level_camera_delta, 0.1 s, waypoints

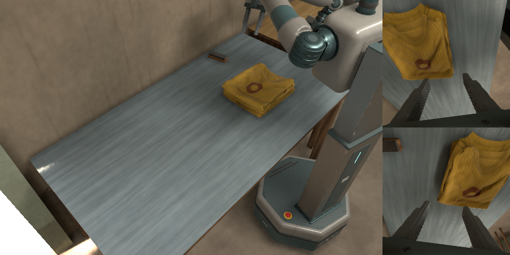R 293 900 1555, -24 86 -45, 75 -13 -65, 70. L 515 895 1330, -43 87 -24, 66 12 -74, 70. Base. Camera 1185, -2 73 68, 100 3 0

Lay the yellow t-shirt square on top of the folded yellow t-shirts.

done
